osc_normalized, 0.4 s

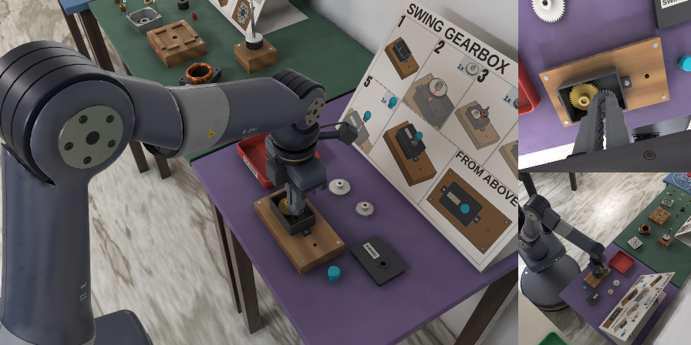R 472 218 908, 1 0 -100, 20 -98 0, 6. Camera 296 -266 1564, 15 65 -75, 95 -30 -7

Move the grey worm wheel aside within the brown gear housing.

[0.002, 0.006, 0.057, 0.000, 0.000, 0.000, 1.00]
